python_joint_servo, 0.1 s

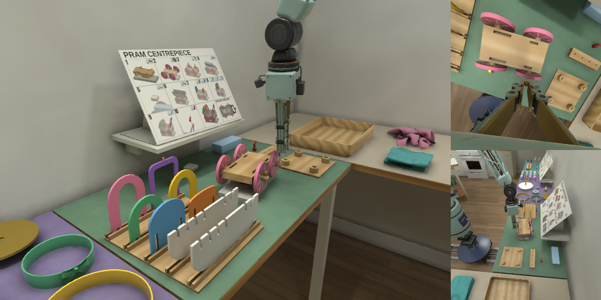R joints 7 40 115 -15 25 -9, 713 -119 146, -1 -11 -99, 27 -96 10, 11. Torso joints 192. Base. Camera 302 731 462, 57 -75 -34, -80 -61 0
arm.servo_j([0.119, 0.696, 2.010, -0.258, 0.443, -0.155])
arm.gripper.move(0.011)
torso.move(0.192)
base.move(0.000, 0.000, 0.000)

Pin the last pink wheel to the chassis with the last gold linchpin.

arm.servo_j([0.168, 0.696, 2.006, -0.060, 0.425, -0.313])
arm.gripper.move(0.000)
